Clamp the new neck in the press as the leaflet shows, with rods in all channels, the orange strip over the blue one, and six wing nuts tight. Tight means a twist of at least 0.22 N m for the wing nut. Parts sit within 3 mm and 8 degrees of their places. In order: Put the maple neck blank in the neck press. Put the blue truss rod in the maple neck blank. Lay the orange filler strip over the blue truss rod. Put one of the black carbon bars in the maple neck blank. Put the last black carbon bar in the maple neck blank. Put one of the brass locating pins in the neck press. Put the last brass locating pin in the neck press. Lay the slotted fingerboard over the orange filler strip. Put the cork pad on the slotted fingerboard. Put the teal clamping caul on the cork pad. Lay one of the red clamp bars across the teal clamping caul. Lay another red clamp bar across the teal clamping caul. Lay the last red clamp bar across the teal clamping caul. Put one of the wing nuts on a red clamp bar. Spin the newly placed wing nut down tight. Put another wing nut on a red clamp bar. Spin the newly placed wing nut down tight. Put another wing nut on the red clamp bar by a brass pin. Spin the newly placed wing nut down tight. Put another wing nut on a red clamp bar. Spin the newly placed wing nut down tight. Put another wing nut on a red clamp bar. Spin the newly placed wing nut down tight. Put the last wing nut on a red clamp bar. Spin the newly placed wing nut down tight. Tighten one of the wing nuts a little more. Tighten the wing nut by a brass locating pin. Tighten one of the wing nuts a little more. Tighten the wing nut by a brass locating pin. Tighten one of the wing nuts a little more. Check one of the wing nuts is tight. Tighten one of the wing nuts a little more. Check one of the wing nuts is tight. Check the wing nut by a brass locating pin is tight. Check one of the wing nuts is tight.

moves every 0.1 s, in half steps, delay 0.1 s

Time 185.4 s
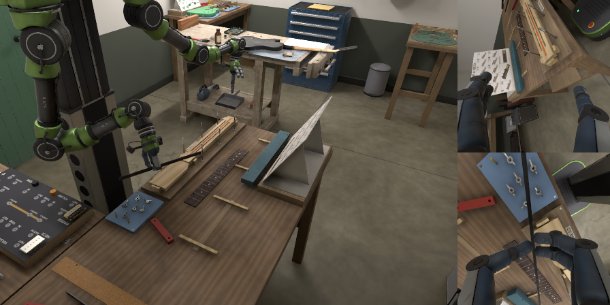C535 R436692502500600499442501581000t500491628i512508630m488508631e345665500 L517683687507552415473583549126t500575645i512426647m488426647e464632658

R550498614502468500500
R552498614502468500500
R554498615502468498500
R554498613502472498500
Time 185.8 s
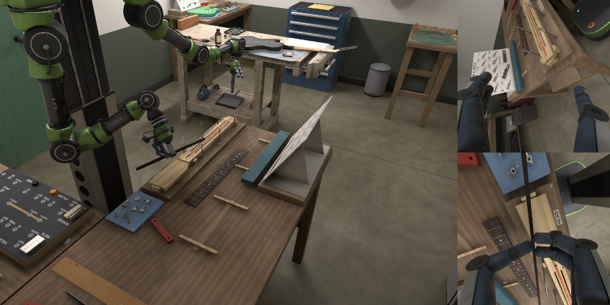C535 R445692521500600499427500569000t500491628i512508630m488508631e357667499 L517683687507552415473583549126t500575645i512426647m488426647e464632658

R557500611502478498500
R557500609502484500500
R558500608502486500500
R556498607502488500500
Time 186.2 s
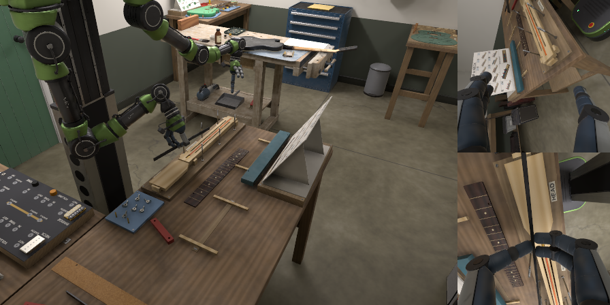C535 R455692539500600500419500559000t500491628i512508630m488508631e370667506 L517683687507552415473583549126t500575645i512426647m488426647e464632658

R556500607502488498500
R556500607502488498500
R555500609502488498500
R557500609500488498500
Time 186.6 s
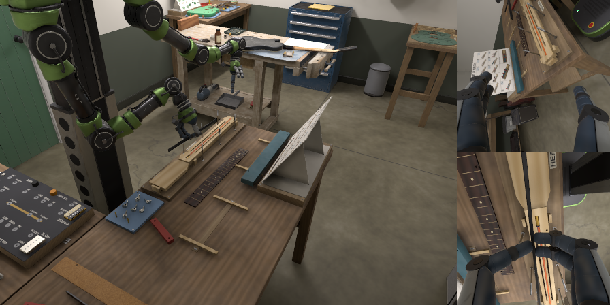C535 R464693558500600500415500553000t500491628i512508630m488508631e383665516 L517683687507552415473583549126t500575645i512426647m488426647e464632658

R559500610500488498500
R559504610
R555508609
R552522604
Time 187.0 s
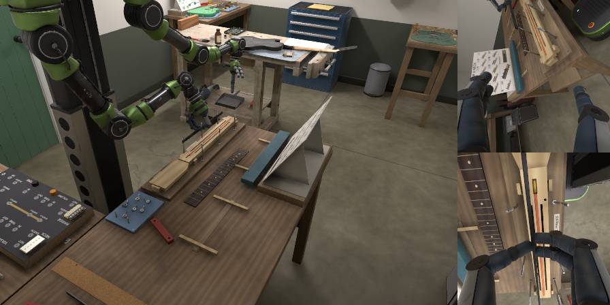C535 R475693576500600500412500548000t500491628i512508630m488508631e394660528 L517683687507552415473583549126t500575645i512426647m488426647e464632658

R546536595
R534560567
R517580541
R507582516t500503499m500496497
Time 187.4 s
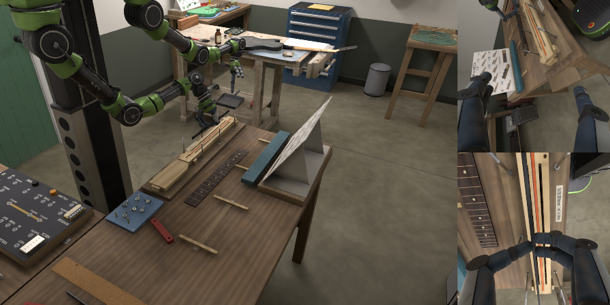C535 R483701591500600499412500548000t500491628i512508630m488508631e404652539 L517683687507552415473583549126t500575645i512426647m488426647e464632658

R501568504 L497496497
R498542498
hold
hold
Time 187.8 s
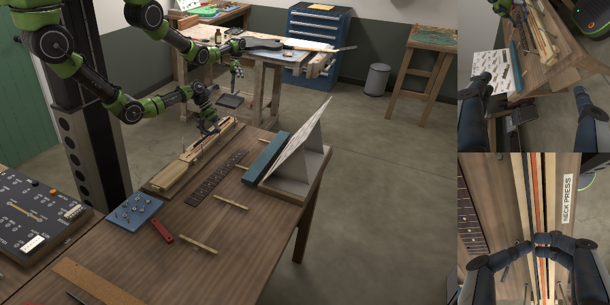C535 R483711592500600500412500548000t500490629i512508630m488507630e405650541 L517683687507552415473583549126t500575645i512426647m488426647e464632658

R498500500
hold
hold
R498502500500498500500
R498506500498498502500
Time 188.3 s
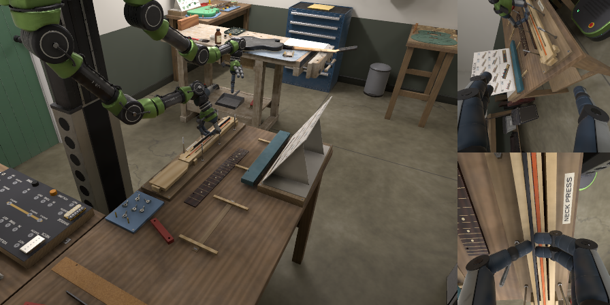C535 R483712593500600500412500548000t500490629i512508630m488507630e405650541 L517683687507552415473583549126t500575645i512426647m488426647e464632658

R500510500
R500512500495498503500
R500510500
R498508500498498502500
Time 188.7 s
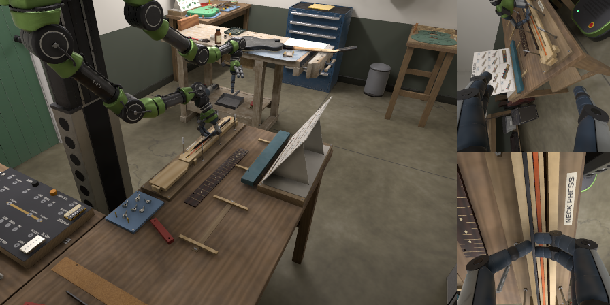C535 R484714593499600498412500547000t500490629i512508630m488507630e406649542 L517683687507552415473583549126t500575645i512426647m488426647e464632658

hold
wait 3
R498498500
hold
R498500500
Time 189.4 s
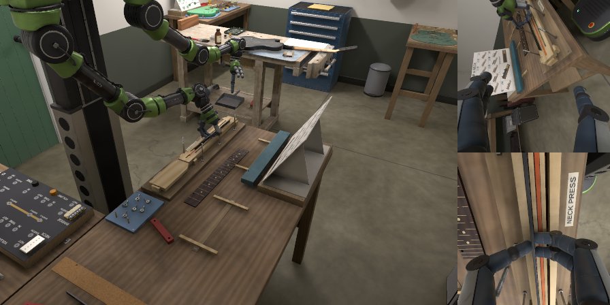C535 R484715593499600498411500546000t500490629i512508630m488507630e406649542 L517683687507552415473583549126t500575645i512426647m488426647e464632658

R498502500
R498504500
R498504500
R496506499
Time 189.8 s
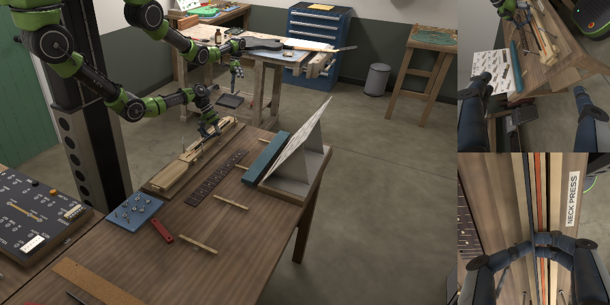C535 R484715593498600497411500546000t500490629i512508630m488507630e407649543 L517683687507552415473583549126t500575645i512426647m488426647e464632658

hold
hold
hold
hold
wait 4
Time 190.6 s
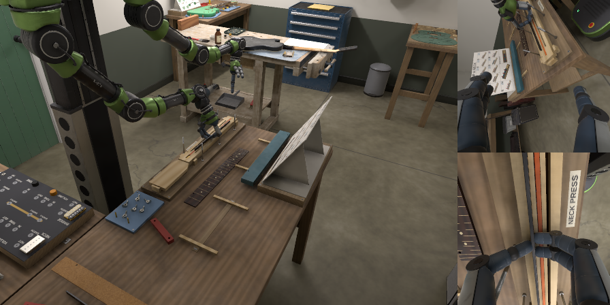C535 R484716593499600498411500546000t500490629i512508630m488507630e407649543 L517683687507552415473583549126t500575645i512426647m488426647e464632658

hold
R496500499
R496502499
hold
R498502500
R498502500
hold
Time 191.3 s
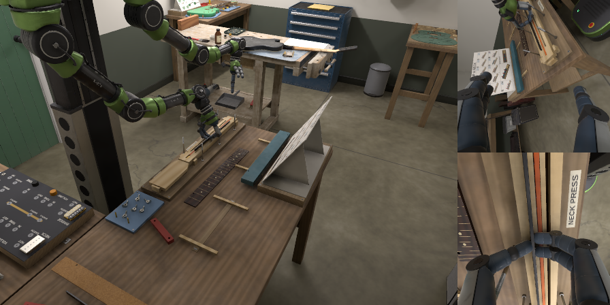C535 R484717593499600498411500546000t500490629i512508630m488507630e407649543 L517683687507552415473583549126t500575645i512426647m488426647e464632658

R498500498
hold
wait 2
Ri500498499m500498499
Rt500501500i500499500m500499500
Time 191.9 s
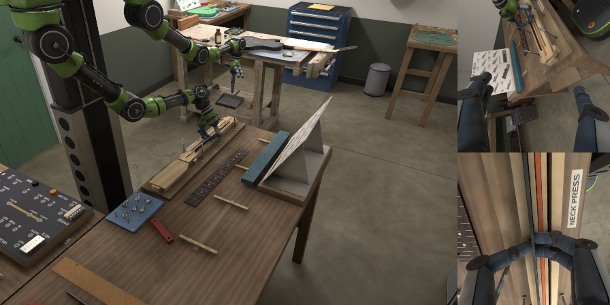C535 R484717593499600498411500546000t500490629i512508630m488507630e407648543 L517683687507552415473583549126t500575645i512426647m488426647e464632658

Rt500499500i500501500m500501500
Rt500498500i500502500m500502500
Rt500496500i500504500m500503500
Rt500495500i500505500m500504500
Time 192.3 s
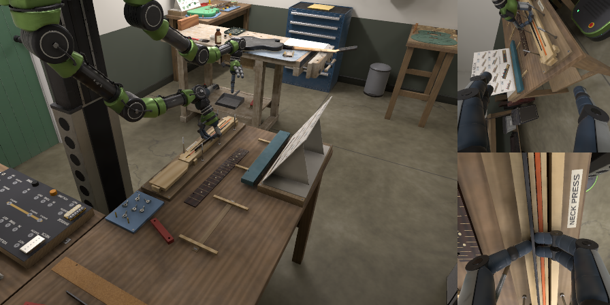C535 R484717593499600498411500546002t500489629i512509631m488509631e407648543 L517683687507552415473583549126t500575645i512426647m488426647e464632658

Rt500494501i500505500m500505500
Rt500495501
Rt500496501
Rt500497501
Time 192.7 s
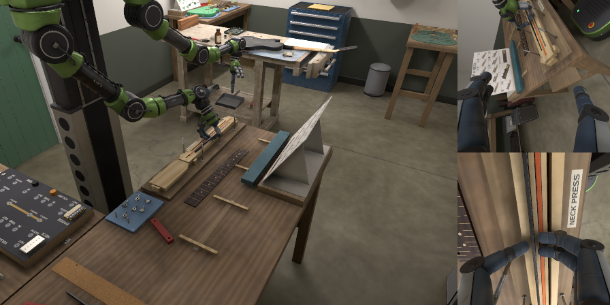C535 R484717593499600498411500546012t500484629i512514631m488513631e407648543 L517683687507552415473583549126t500575645i512426647m488426647e464632658

Rt500497501m500501500
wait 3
Rt500499501
hold
Rt500500501
hold
hold
Rt500505500i500495500m500495500
hold
Rt500505500i500495500m500495500
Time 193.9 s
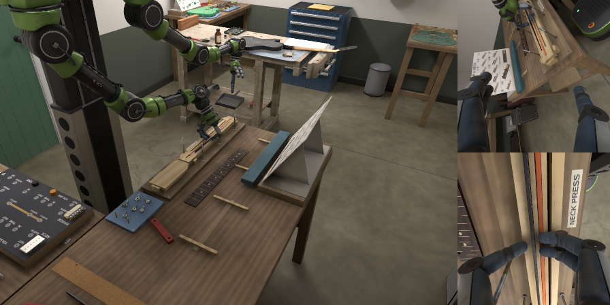C535 R484717593499600498411500546014t500483630i512514631m488514631e407648543 L517683687507552415473583549126t500575645i512426647m488426647e464632658

Rt500505500i500495500m500495500
Rt500505500i500495500m500495500
Rt500505500i500495500m500495500
Rt500500499i500499499m500499499
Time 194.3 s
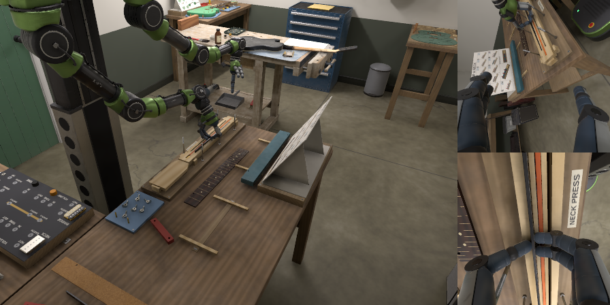C535 R484717593499600498411500546002t500489629i512508631m488508631e407648543 L517683687507552415473583549126t500575645i512426647m488426647e464632658

Rt500502498i500498498m500498498
hold
Rt500504498
Rt500503499i500498499m500498499
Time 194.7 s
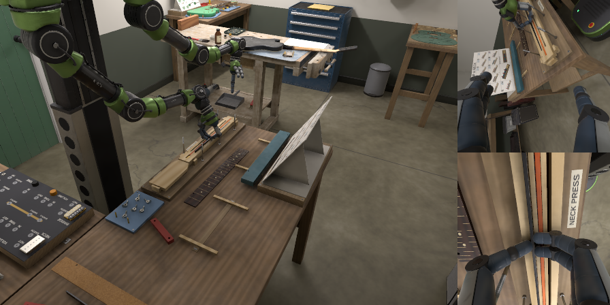C535 R484717593499600498411500546001t500490629i512508630m488507631e407648543 L517683687507552415473583549126t500575645i512426647m488426647e464632658

hold
hold
hold
hold
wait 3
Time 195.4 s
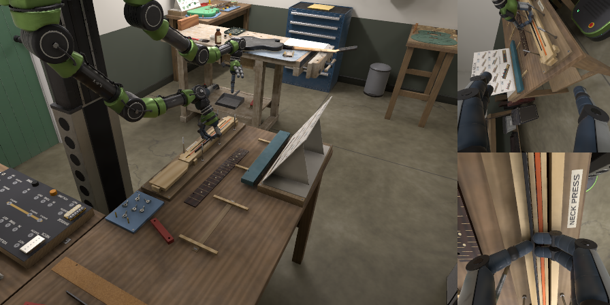C535 R484717593499600498411500546000t500490629i512508630m488507631e407648543 L517683687507552415473583549126t500575645i512426647m488426647e464632658

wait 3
R498498502
hold
hold
R500498502
R499498504
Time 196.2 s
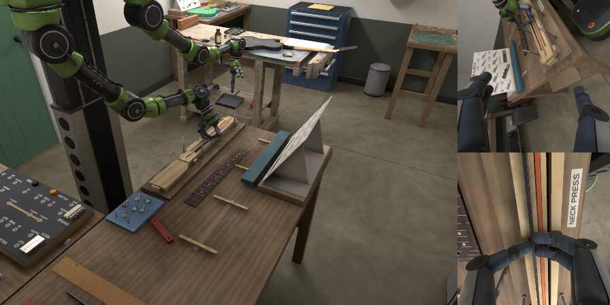C535 R484717593499600498411500546000t500490629i512508630m488507631e407648543 L517683687507552415473583549126t500575645i512426647m488426647e464632658

hold
hold
hold
Rt500501499i500499499m500499499
Rt500499500i500500501m500500501
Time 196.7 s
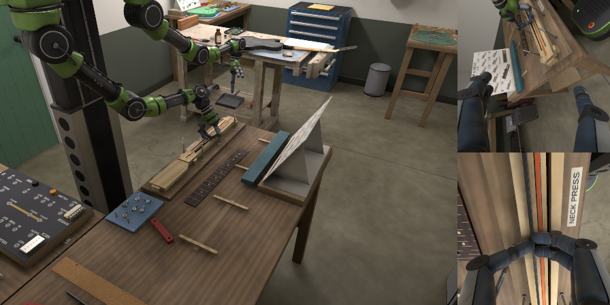C535 R484717593499600498411500546000t500490629i512508630m488507631e407648543 L517683687507552415473583549126t500575645i512426647m488426647e464632658

Rt500492501i500508501m500509501
Rt500493501
Ri500507500m500507500
hold
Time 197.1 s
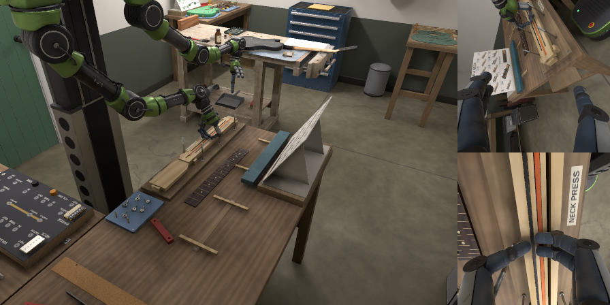C535 R484717594499600498411500546008t500486629i512511631m488512631e407648544 L517683687507552415473583549126t500575645i512426647m488426647e464632658

hold
hold
hold
Rt500499501
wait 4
R497480497t500497501i500502500m500502500
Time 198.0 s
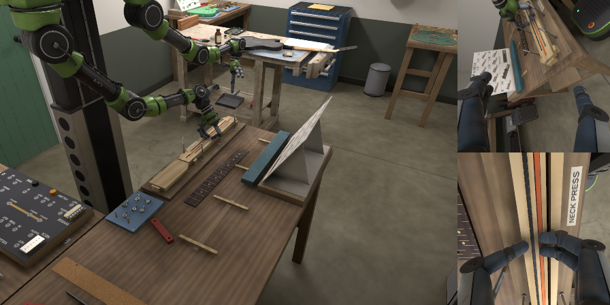C535 R484717594499600498411500546013t500484629i512515631m488515631e407648544 L517683687507552415473583549126t500575645i512426647m488426647e464632658

R495458495502502498500
R494428490505502497500t500498500
R488410483505504497500
R477402466t500501499
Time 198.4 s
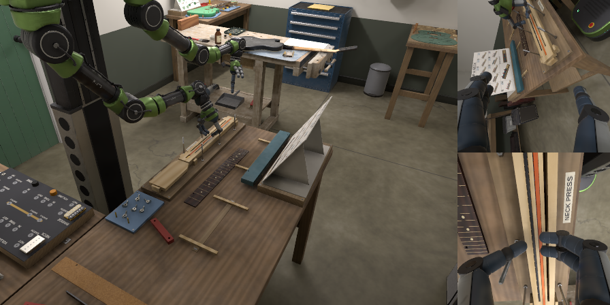C535 R484710593500600499412500547018t500482630i512517631m488516631e406649542 L517683687507552415473583549126t500575645i512426647m488426647e464632658

R465404449
R454424424500504500500
R446446404
R441468392498506502500
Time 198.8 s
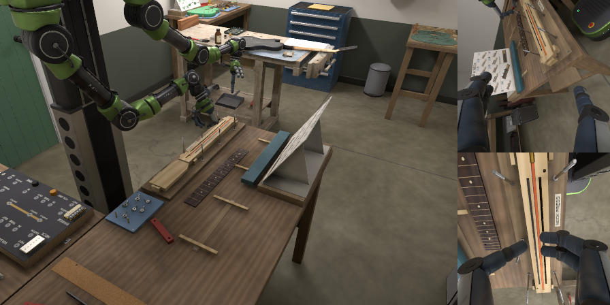C535 R479695584501600500413500549017t500483629i512517631m488517631e401655536 L517683687507552415473583549126t500575645i512426647m488426647e464632658

R436482387498508502500
R432494386498512502500
R430500384500514502500
R433500382500518502500
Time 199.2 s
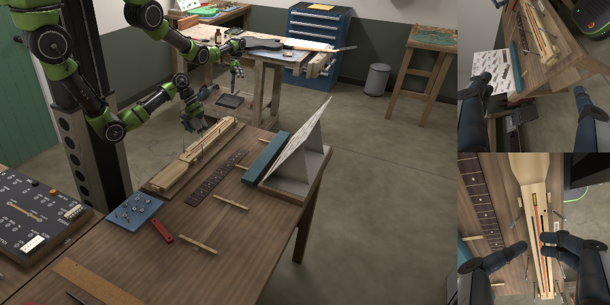C535 R468692565500600500415500553017t500483629i512517631m488517631e390662524 L517683687507552415473583549126t500575645i512426647m488426647e464632658

R435498381500518500500
R437498379498520500500
R439498379498520500500
R439498381498520502500
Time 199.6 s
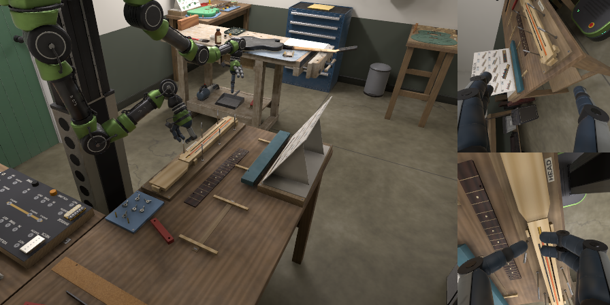C535 R458692545501600501421500562017t500483629i512517631m488517631e378666512 L517683687507552415473583549126t500575645i512426647m488426647e464632658

R438498385498520502500
R436498385498520502500
R436496383498520500500
R437496379500524500500
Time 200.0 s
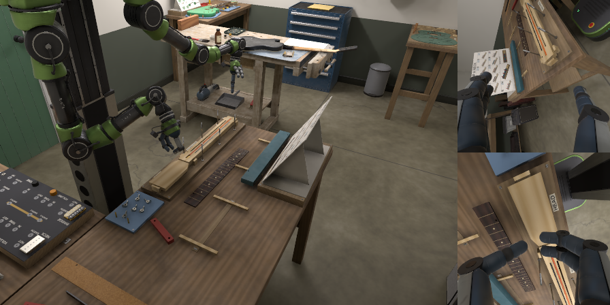C535 R448692526500600500429500570017t500483629i512517631m488517631e365668503 L517683687507552415473583549126t500575645i512426647m488426647e464632658

R439498379500530500500
R442500378498532500500
R446502377498534500500
R450502376498534502500
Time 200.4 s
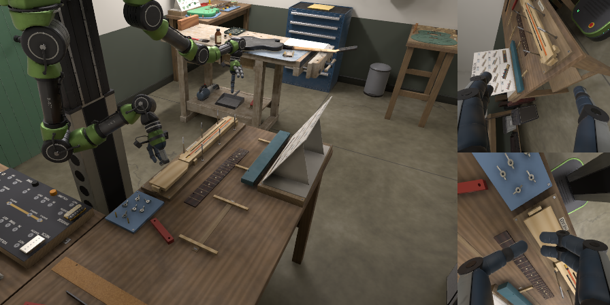C535 R439691505500600501441500581017t500483629i512517631m488517631e351666499 L517683687507552415473583549126t500575645i512426647m488426647e464632658

R457504375498534500500
R457504375498534500500
R459504374498534500500
R460502372498534502500
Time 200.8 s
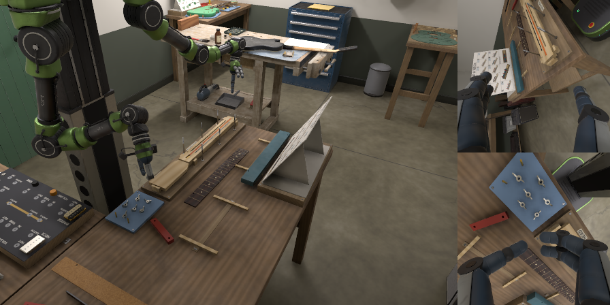C535 R431692485500600501459499591017t500483629i512517631m488517631e343665504 L517683687507552415473583549126t500575645i512426647m488426647e464631659

R462502370498534502500
R464502371498534500500
R466504371498534500500
R468504372496534499500
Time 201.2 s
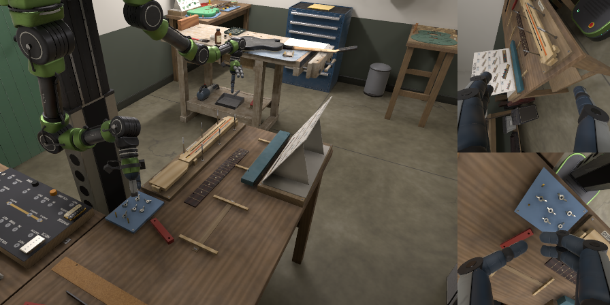C535 R425692464500600501477499597017t500483629i512517631m488517631e345665511 L517683687507552415473583549126t500575645i512426647m488426647e464631659

R470506372498534502500
R474508373498534502500
R476514371498532502500
R478518370498532502500
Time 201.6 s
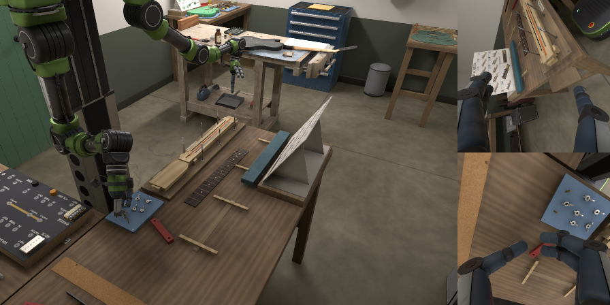C535 R421694443500600501497499600017t500483629i512517631m488517631e355667511 L517683687507552415473583549126t500575645i512426647m488426647e464632659

R479522368498532502500
R481524366498534500500
R482524365498534500500
R482526365498534500500
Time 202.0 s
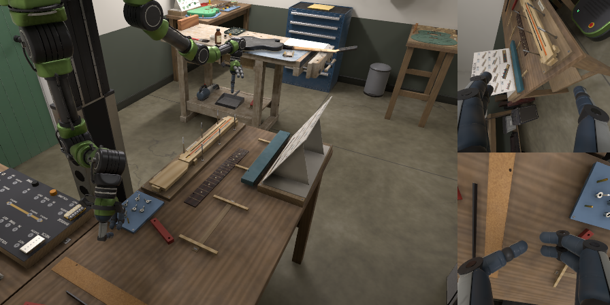C535 R417697421500600501516499599017t500483629i512517631m488517631e366668503 L517683687507552415473583549126t500575645i512426647m488426647e464631659

R481528366498532502500
R483532369498532502500
R484534371496530501500
R485540376496528501500
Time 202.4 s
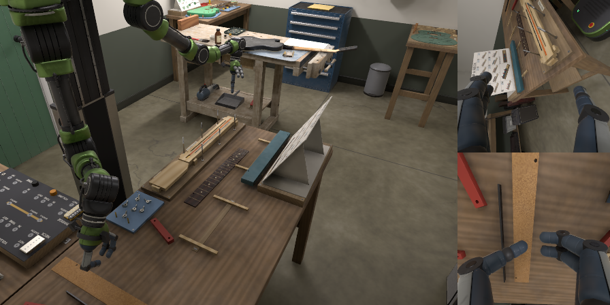C535 R415703399500600501534499594017t500483629i512517631m488517631e375666489 L517683687507552415473583549126t500575645i512426647m488426647e464631659

R486546382496524501500
R490562401496520501500
R495574425496516501500
R499574452
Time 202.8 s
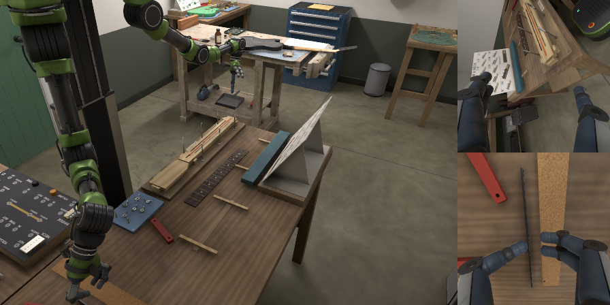C535 R413711381499600500546501589017t500483629i512517631m488517631e381662474 L517683687507552415473583549126t500575645i512426647m488426647e464631659

R502564474
R501542488498502500500
hold
hold
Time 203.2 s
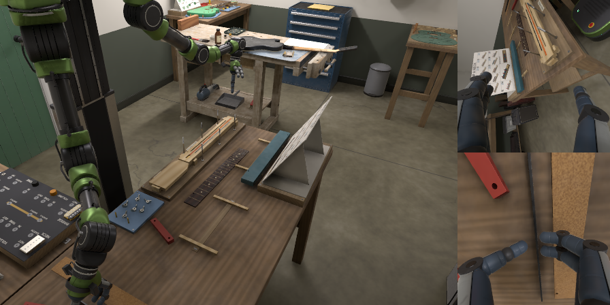C535 R413721377499600499549502587017t500483629i512517631m488517631e383660469 L517683687507552415473583549126t500575645i512426647m488426647e464631659

hold
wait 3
R500502500
hold
hold
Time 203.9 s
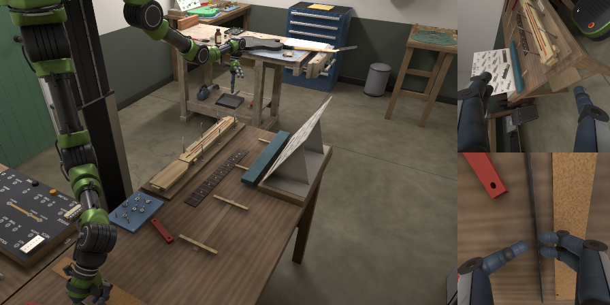C535 R413722377499600498550502587017t500483629i512517631m488517631e383659469 L517683687507552415473583549126t500575645i512426647m488426647e464631659

hold
R500508500
R500514502
R502522502
R502524502
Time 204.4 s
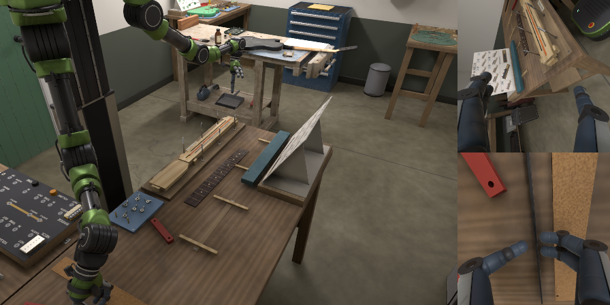C535 R413723377499600498550502587017t500483629i512517631m488517631e383659469 L517683687507552415473583549126t500575645i512426647m488426647e464631659

R500524502
R498522500
R498518500
R496514499
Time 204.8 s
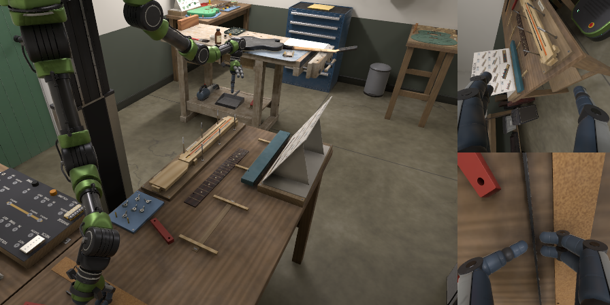C535 R414727377499600498550502587017t500483629i512517631m488517631e384659469 L517683687507552415473583549126t500575645i512426647m488426647e464631659

hold
R498504500
hold
hold
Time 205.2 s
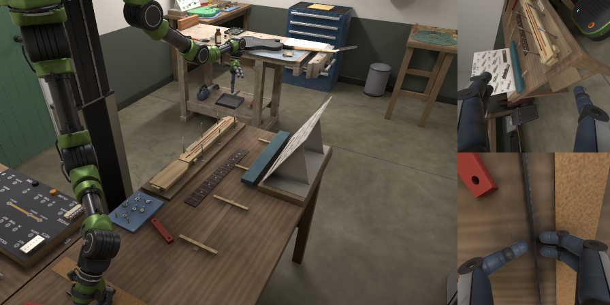C535 R414729377499600498550502587017t500483629i512517631m488517631e384659469 L517683687507552415473583549126t500575645i512426647m488426647e464631659

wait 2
R496504499
R496508499
R496508499
R498508500
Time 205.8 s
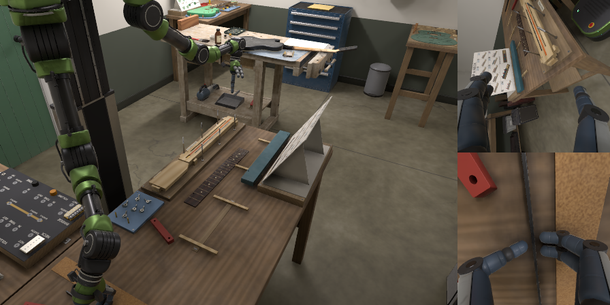C535 R414730377499600498549502587017t500483629i512517631m488517631e384659469 L517683687507552415473583549126t500575645i512426647m488426647e464631659

hold
R498506500
R498504500t500499501
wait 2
Rt500504501i500495500m500495500
R498502500
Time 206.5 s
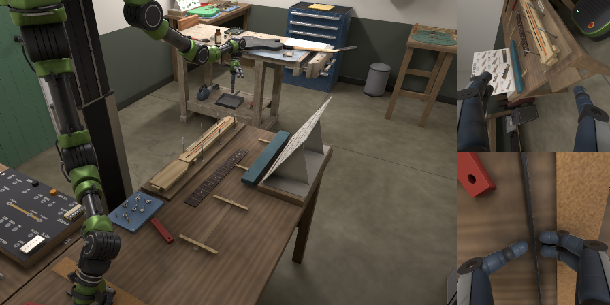C535 R414730377499600498550502587017t500483629i512517631m488517631e384659468 L517683687507552415473583549126t500575645i512426647m488426647e464631659

Rt500504501i500495500m500495500
Rt500505500i500495500m500495500
Rt500505500i500495500m500495500
Rt500505500i500495500m500495500
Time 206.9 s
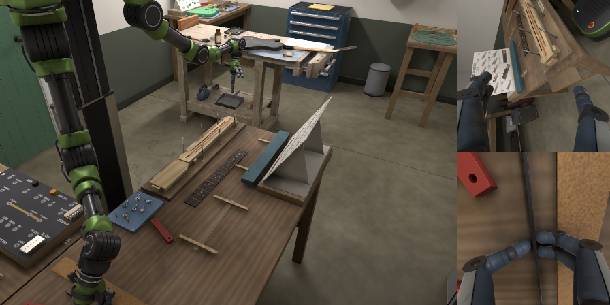C535 R414730377499600498550502587007t500487629i512511631m488511631e384659468 L517683687507552415473583549126t500575645i512426647m488426647e464631659

Rt500502501i500495500m500495500
Rt500500499i500499499m500499499
Rt500502498i500498498m500498498
Rt500504497i500497497m500497497
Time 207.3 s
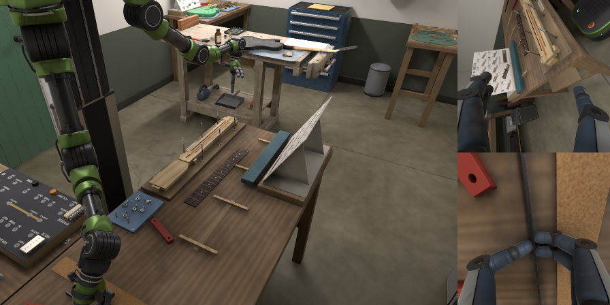C535 R414730377499600498550502587001t500490630i512508632m488508632e384659468 L517683687507552415473583549126t500575645i512426647m488426647e464631659

hold
hold
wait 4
R498496500
R498490500
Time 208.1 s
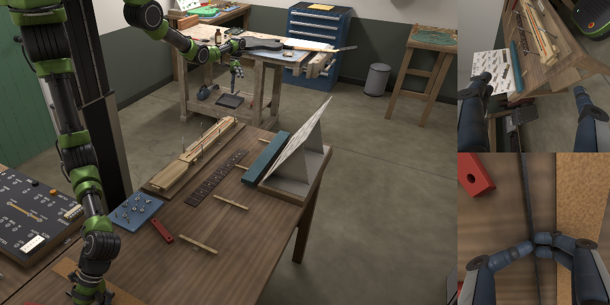C535 R414730377499600498550502587000t500491628i512508630m488508630e384659468 L517683687507552415473583549126t500575645i512426647m488426647e464631659

R498482500
R498474500
R498468500
R498460500
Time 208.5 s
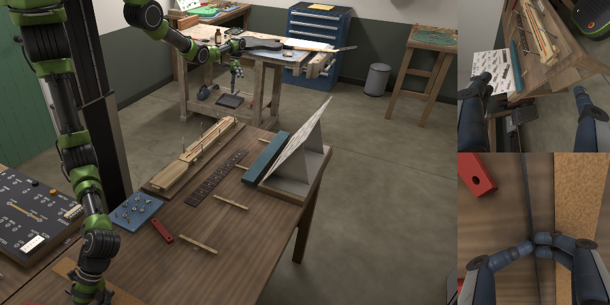C535 R414728377499600498550502587000t500491628i512508630m488508630e384659469 L517683687507552415473583549126t500575645i512426647m488426647e464631659

R498454502
R501446506
R502432517500498500500
R504416530500496498500
